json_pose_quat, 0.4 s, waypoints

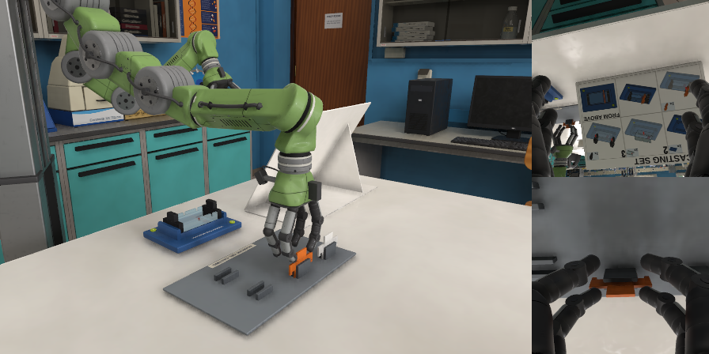R 447 -642 957, 0 0 -100, 84 54 0, 37, tips 19 -26 147, 18 27 146, -18 27 147, -18 -28 146. L 484 17 1130, 24 -48 -85, 93 35 7, 126, tips 18 74 147, 18 -74 147, -18 -74 147, -18 74 147. Base. Camera 179 -1302 1297, 30 91 -28, 95 -31 0
{"right": {"position": [0.447, -0.642, 0.957], "rotation": [0.003, 0.481, 0.877, 0.000], "gripper": 0.037, "thumb": [0.019, -0.026, 0.147], "index": [0.018, 0.027, 0.146], "middle": [-0.018, 0.027, 0.147], "ring": [-0.018, -0.028, 0.146]}, "left": {"position": [0.484, 0.017, 1.130], "rotation": [0.244, 0.554, 0.785, -0.131], "gripper": 0.126, "thumb": [0.018, 0.074, 0.147], "index": [0.018, -0.074, 0.147], "middle": [-0.018, -0.074, 0.147], "ring": [-0.018, 0.074, 0.147]}, "base": [0.000, 0.000, 0.000]}

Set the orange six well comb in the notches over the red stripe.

{"right": {"position": [0.445, -0.640, 0.955], "gripper": 0.032, "thumb": [0.019, -0.025, 0.147], "index": [0.018, 0.025, 0.146], "middle": [-0.018, 0.025, 0.146], "ring": [-0.018, -0.025, 0.146]}}
